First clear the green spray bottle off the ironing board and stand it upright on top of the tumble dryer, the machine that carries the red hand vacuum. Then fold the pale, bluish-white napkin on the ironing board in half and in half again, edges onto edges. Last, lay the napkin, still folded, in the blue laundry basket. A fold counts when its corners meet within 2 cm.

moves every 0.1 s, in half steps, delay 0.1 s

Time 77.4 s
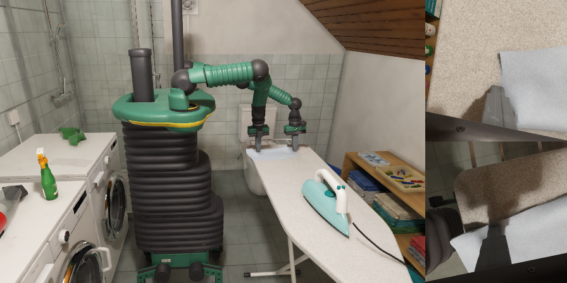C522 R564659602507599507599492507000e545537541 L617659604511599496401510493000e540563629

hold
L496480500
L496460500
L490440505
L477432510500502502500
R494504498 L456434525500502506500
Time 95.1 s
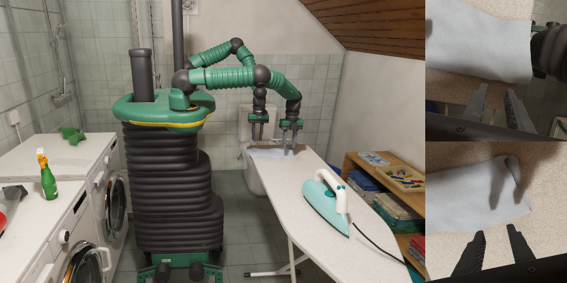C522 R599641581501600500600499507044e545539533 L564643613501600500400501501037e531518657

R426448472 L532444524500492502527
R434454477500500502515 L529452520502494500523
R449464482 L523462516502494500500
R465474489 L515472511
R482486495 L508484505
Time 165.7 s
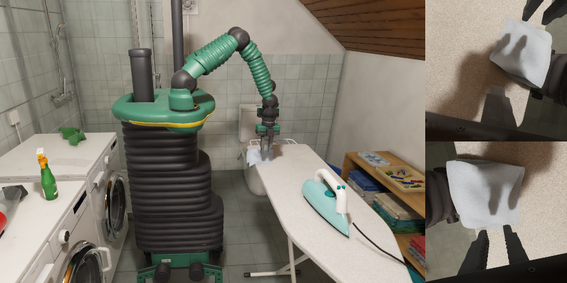C522 R567645565500600501599500511026e527508565 L575635603501599485400500494000e528506627

Re506508496 L496496506
hold
R500498498500498500509e509502487 L496496500
R504506496496496500500e508510501 L494492504498500500500
R508508495494496498500 L493492510
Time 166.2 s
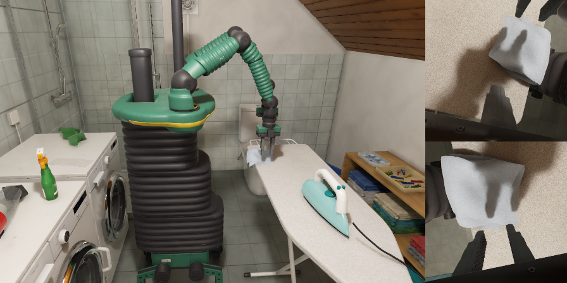C522 R569646564501600498599499514035e528510565 L574634604501599485400500494000e528505628

R504504498
Re507504490
R500500498498498500509 L496496502
R504506494496496500500 L494494506
R508512495494496500508 L493492510498500500500
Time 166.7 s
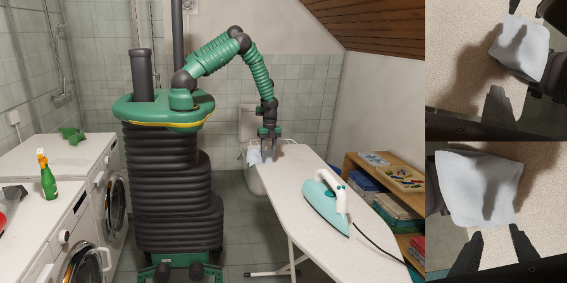C522 R570649564502600494599499517044e529513566 L573634606501599484400500494000e527504631

R508516495492496499500 L493492512
R506520496494496498500e509526509 L493494510
R504524498496496498500e512524501 L493494508
R502526498e512526501 L494494506
R498524498500500500500e510524503 L496494504
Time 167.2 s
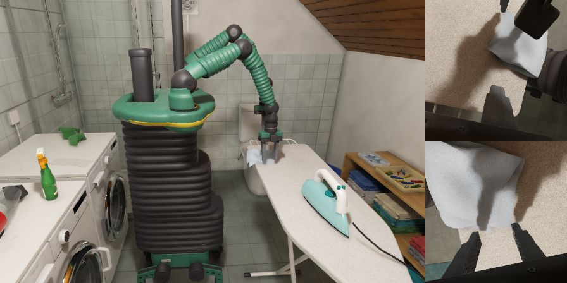C522 R572654563503599490598499520052e531518568 L572633609501599483400500494000e526503633

R498518498 L496494504
hold
R496500500
hold
hold
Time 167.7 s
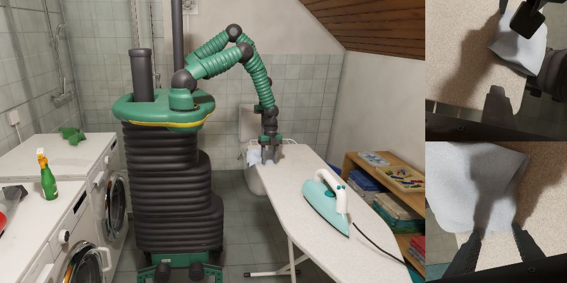C522 R572658563502599490598500520052e532521569 L572632609501599483400500494000e526502633

R500498498 L498498498498500500500
R500500498
R498504498 L498496500500500500500
R498504498
R498504498
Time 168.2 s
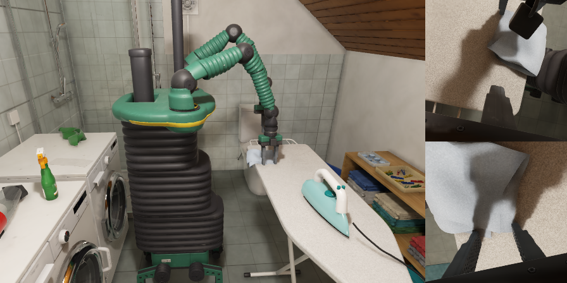C522 R572659563502599490598500519052e532522569 L572632609501598482400500494000e526502634

hold
hold
R498506498
hold
R498504498
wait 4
R496506498500500500492
hold
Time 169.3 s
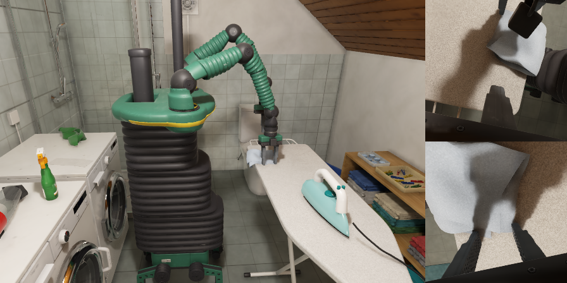C522 R572659563502599490598500519052e532522568 L572632609501598482400500494000e526502634

hold
R496504498
R496504498500500500495
R496506498
hold
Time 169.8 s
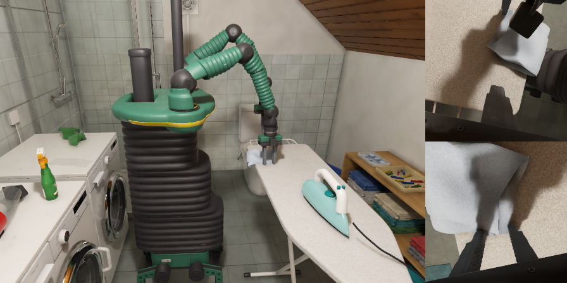C522 R572659563503599490598499519040e532522568 L572632609501598482400500494000e526502634

hold
R494506498498500500494
hold
hold
hold
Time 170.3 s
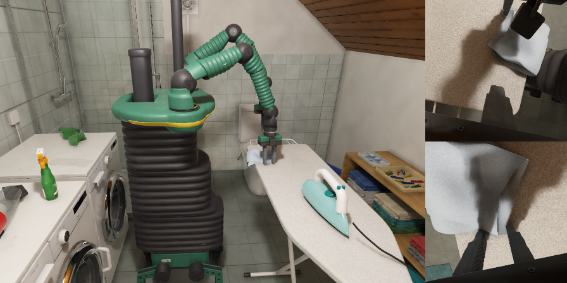C522 R572659563503599490598499519035e532522569 L572632609501598482400500494000e526502634

R494506498500500502495
hold
R494504496
R492506495
R492506497500500500493
L498498498
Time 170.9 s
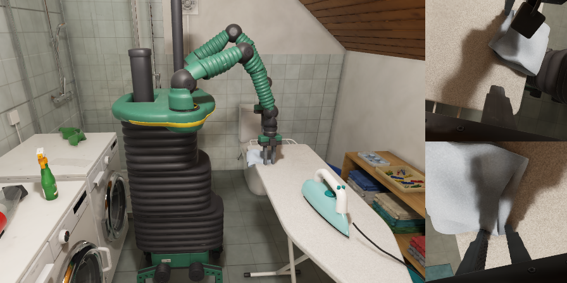C522 R572659563503599490598499519030e532522568 L572632609501598482400500494000e526502634

hold
hold
R492504495498498502495
hold
R492506497
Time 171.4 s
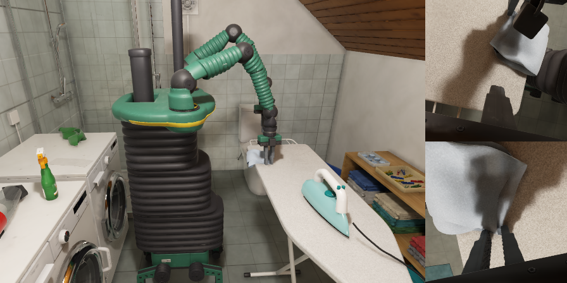C522 R572659563503599490598499520019e532522568 L572632609501598482400500494000e526502634

hold
hold
R492506495500500502500
hold
hold
R496486498
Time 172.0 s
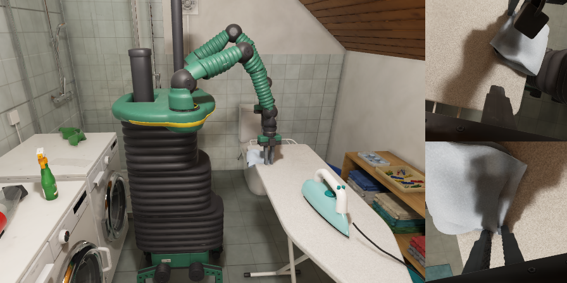C522 R571659563503599490598499519019e532521568 L572632609501598482400500494000e526502634

R492474497500500504497
R490462499502502502500
R484456503504506502493e484466497
R479456508510508503500e484464493
R475462510514510503497e489464483
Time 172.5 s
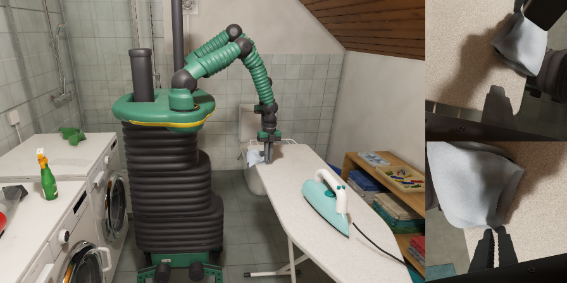C522 R570652563501600492598500517008e529515568 L572632609501598482400500494000e526502634

R473464508514512503500e492466477
R473466508514510503500e490468477
R477472508514508503500e491474481
R483478507510506503500
R490486503
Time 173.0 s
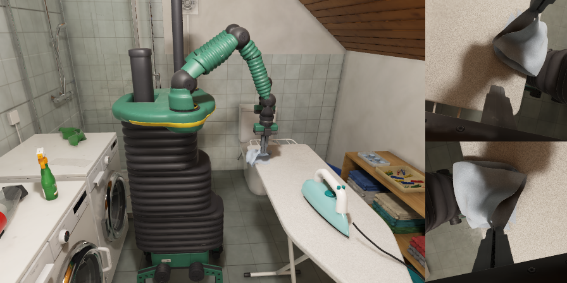C522 R563643566499600504600500508002e526506563 L572632609501598482400500494000e526502634

R496494500502502500500
hold
hold
hold
L492500495494500500513
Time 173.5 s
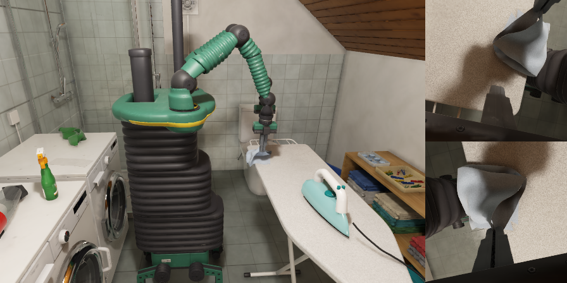C522 R563641566499600506600501507002e526504561 L572632609501598482400500494000e526502634

L489502491486500499535
L485504487480500499500
L483504485476500498540
L479504482474500498528
L479504482472500498537
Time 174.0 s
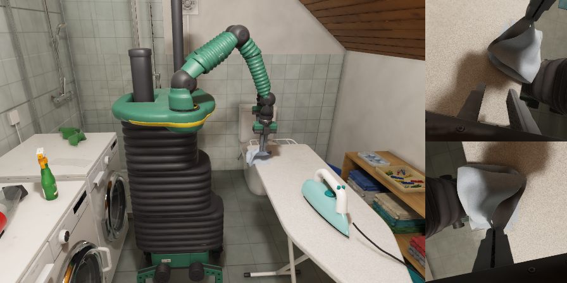C522 R563641566499600507600501507002e526504561 L569634607501595470400500494044e526504644

L479504480472500498500
L481504481472500498529
L481504483472500498500
L481502485474500498515
L485500487480500499500
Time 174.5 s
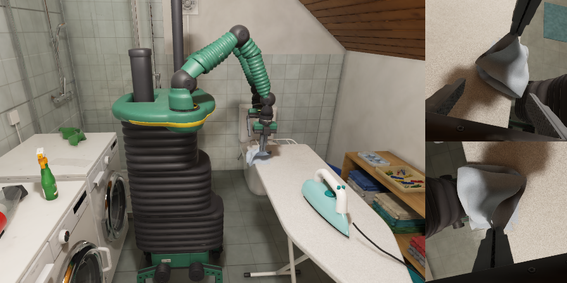C522 R563641566499600506600501507002e526504561 L564635602503585448400500494101e525514664

L489500489486498499500
hold
L496498496498500500500
hold
R498498498
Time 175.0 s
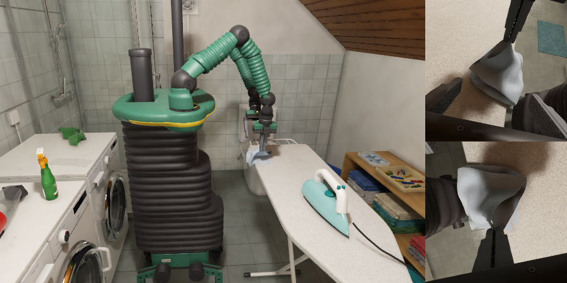C522 R563641566499600506600501507002e526504561 L562636600504579439400500494110e523520672

hold
hold
hold
L498496498
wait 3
R500514498504500500500
R504530498508500501500e525528492
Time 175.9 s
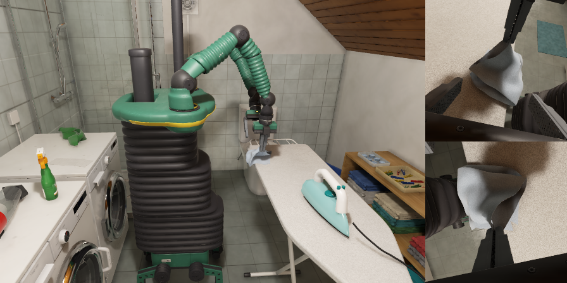C522 R563642566499600507600501507002e526504561 L562636600504579439400500494110e523520672

R508536497510500501500e529534486
R510534497510500501500e532532474
R506532498508500501500e530530470
R502530498506500498500
R500526496
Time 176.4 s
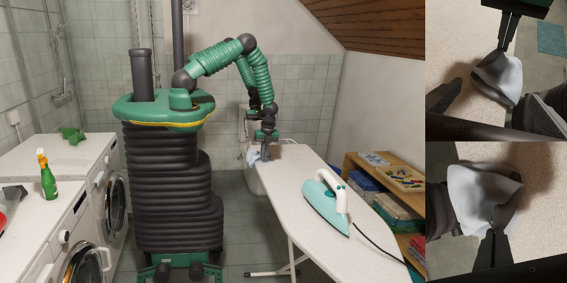C522 R565652566497599514600502507002e533512557 L562636600504579439400500494110e523520672

R500520498
R498518500
R498516498
R498510498
hold
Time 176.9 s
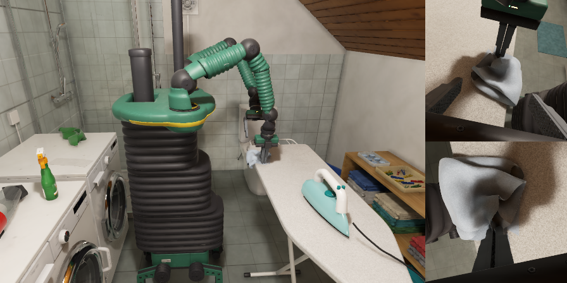C522 R565658566498599515600501507002e536517554 L562636600504579439400500494110e523520672

hold
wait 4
R498500498
R498502500
R498502500
R498502500
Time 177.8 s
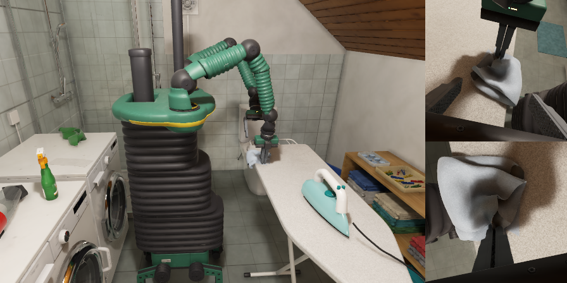C522 R565659566498599515600501507002e537518554 L562636600504579439400500494110e523520672

hold
hold
L500498498
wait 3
R498500500
hold
R500502500
R506502500
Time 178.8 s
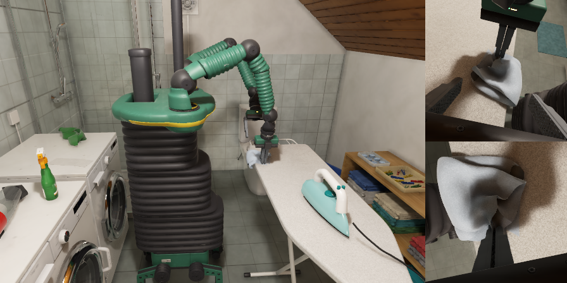C522 R565659566498599515600501506002e537518554 L562636600504579439400500494110e523520672

R510502501
R512500499
R514502499
R514502499
R512502499
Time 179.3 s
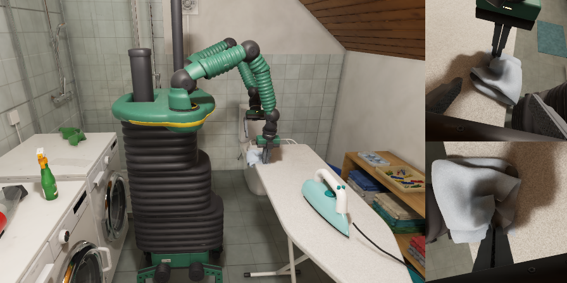C522 R568659566498599515600501507002e537519555 L562636600504579439400500494110e523520672

hold
hold
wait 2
R500490498
R502484496502500498500
R509484491
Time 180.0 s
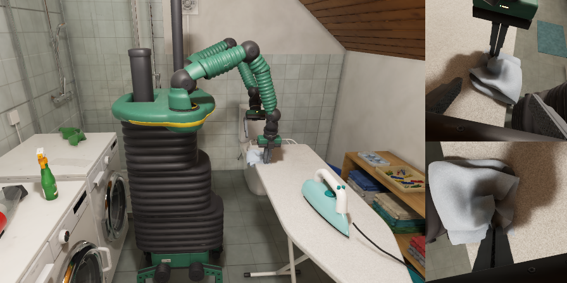C522 R569658566498599515600501507002e537519556 L562636600504579439400500494110e523520672

R513488485
R513494481
R513500481
R511504483
R509506487
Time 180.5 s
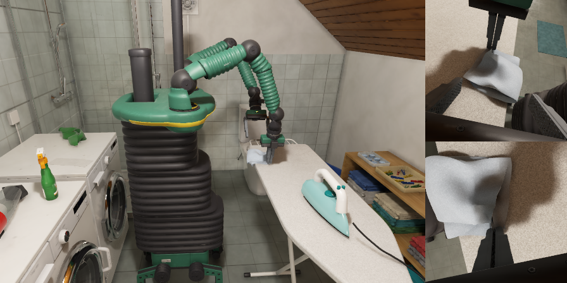C522 R572656563499599516600500507002e537519553 L562636600504579439400500494110e523520672

R503504492
hold
hold
hold
hold
R498498498500500500506
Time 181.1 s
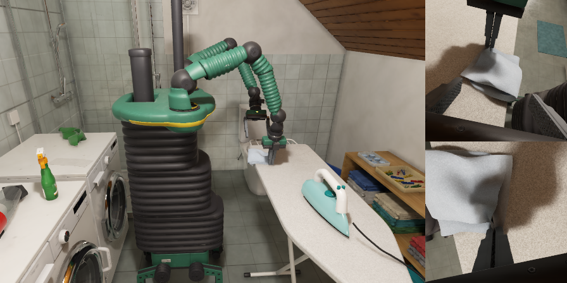C522 R574657561499599516600500507002e538520553 L562636600504579439400500494110e523520672

hold
hold
hold
R496498496500500500508
R496496494
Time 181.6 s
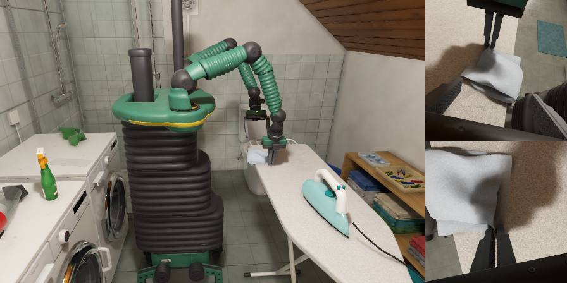C522 R574658561499599516600500507013e538520553 L562636600504579439400500494110e523520672

R497494488
R497494482
R498492478
R496488478
R487478483
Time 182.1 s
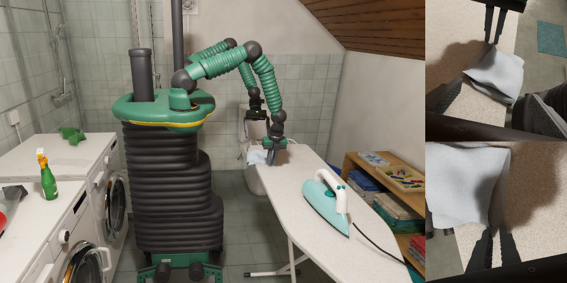C522 R573656557499599516600500507014e538520551 L562636600504579439400500494110e523520672

R479466490
R470458500498502500513
R467454510
R468454522494500500536e468460528
R469454534490498499500
